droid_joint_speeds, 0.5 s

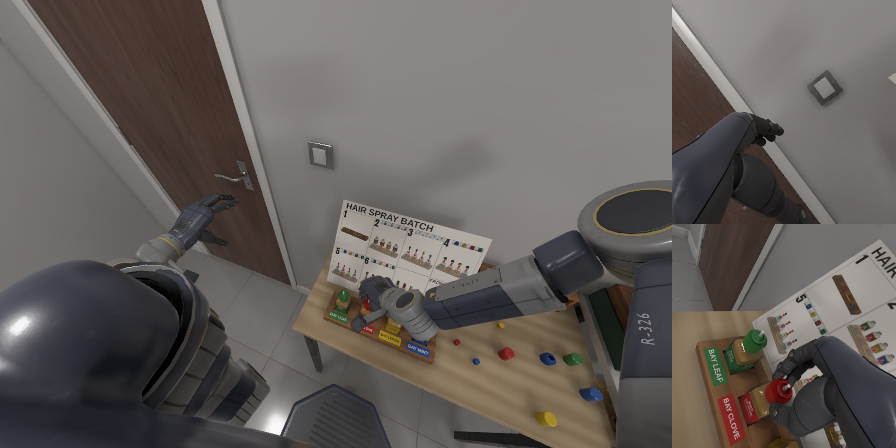R joints 0 97 -141 106 19 -38 116, 381 46 106, 0 2 -100, 75 66 1, 21, tips 13 28 124, 25 64 126, 6 64 125, -10 41 57, -22 41 52. L joints 94 6 -18 114 78 -81 -58, 365 453 292, 71 1 -71, -71 -1 -71, 96, tips 15 12 123, 21 -106 124, 4 -106 125, -13 -107 122, -28 -104 102. Torso joints 731. Base. Camera 105 32 731, 62 26 -74, 39 -92 0

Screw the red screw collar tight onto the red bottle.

[-0.28, -0.67, 0.81, -0.40, 0.83, -1.71, 0.72, 0.93, 0.003, 0.001, -0.001, -0.001, -0.002, -0.002, 0.000, 0.000, 0.000, -0.002, 0.003, -0.003, -0.001, 0.003, -0.002, 0.00, 0.00, 0.00, 0.00, 0.00, 0.00, 0.00, 0.00, 0.000, 0.000, 0.000, 0.000, 0.000, 0.000, 0.000, 0.000, 0.000, 0.000, 0.000, 0.000, 0.000, 0.000, 0.000, -0.001, 0.000, 0.000, 0.000]
